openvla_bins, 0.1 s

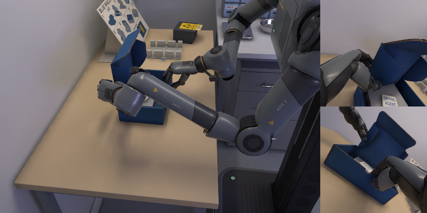R 39 -78 1104, -42 68 60, -90 -38 -19, 0, tips 16 43 121, 24 56 125, 6 55 124, -13 55 122. L -149 -72 987, 19 -15 97, 98 14 -18, 48, tips 18 -14 124, 26 -78 125, 6 -79 125, -15 -79 121. Base. Camera 699, -3 -78 -63

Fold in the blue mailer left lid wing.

128 128 128 128 128 128 0 128 128 128 128 128 128 128 128 128 128 128 128 128 127 128 128 127 128 116 127 128 128 128 130 128 128 130 128 128 130 128 128 128 128
